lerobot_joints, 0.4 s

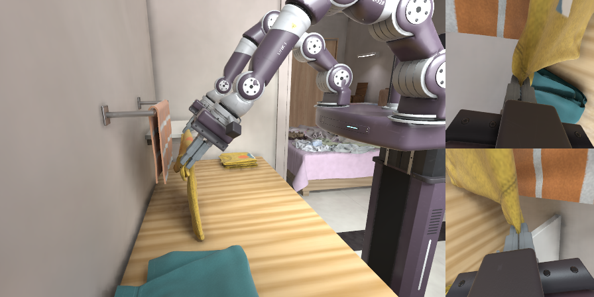R joints 3 44 6 95 0 -6 -92, 646 -216 1036, 66 -3 -75, 75 0 66, 5. L joints -3 36 22 85 0 -5 -88, 644 161 1036, 66 -3 -75, -75 0 -66, 6. Torso joints 795. Base. Camera 636 711 1212, -13 -96 -26, -99 15 -3
{"right_j1.pos": 2.6, "right_j2.pos": 44.4, "right_j3.pos": 5.8, "right_j4.pos": 95.1, "right_j5.pos": -0.2, "right_j6.pos": -6.4, "right_j7.pos": -92.0, "right_grip.pos": 5, "left_j1.pos": -2.7, "left_j2.pos": 36.2, "left_j3.pos": 22.1, "left_j4.pos": 85.2, "left_j5.pos": -0.2, "left_j6.pos": -4.7, "left_j7.pos": -87.6, "left_grip.pos": 7, "t1.pos": 794.6, "forward.pos": 0.0, "left.pos": 0.0, "turn_left.pos": 0.0}

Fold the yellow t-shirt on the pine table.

{"right_j1.pos": 2.8, "right_j2.pos": 45.8, "right_j3.pos": 7.3, "right_j4.pos": 95.9, "right_j5.pos": -1.7, "right_j6.pos": -9.0, "right_j7.pos": -90.6, "right_grip.pos": 0, "left_j1.pos": -2.8, "left_j2.pos": 38.2, "left_j3.pos": 22.7, "left_j4.pos": 86.2, "left_j5.pos": 0.8, "left_j6.pos": -7.2, "left_j7.pos": -88.7, "left_grip.pos": 5, "t1.pos": 792.8, "forward.pos": 0.0, "left.pos": -0.2, "turn_left.pos": 0.0}
